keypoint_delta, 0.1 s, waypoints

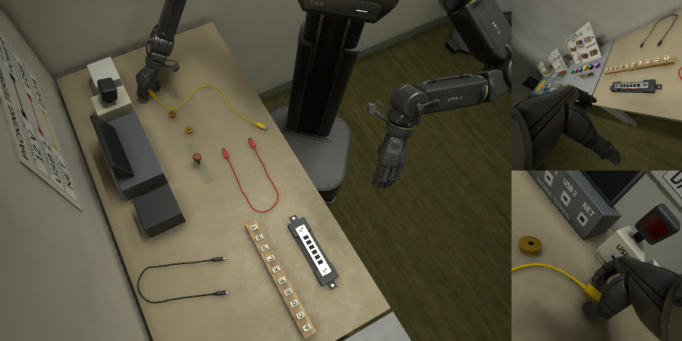R -373 1182 861, 0 100 0, -76 0 -65, 37, tips 13 15 104, 20 64 105, 6 64 105, -8 34 56, -18 33 50. L 337 945 449, 0 100 0, 23 0 97, 81, tips 13 10 103, 18 -89 104, 3 -89 105, -11 -90 102, -24 -88 86. Base. Camera 1198, 1 91 42, 100 -1 0

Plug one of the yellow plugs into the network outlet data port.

R500500500496500497503500502t500501500i500498500m500498500r500500499l500500499 L501500500500500500500500500 B500500500
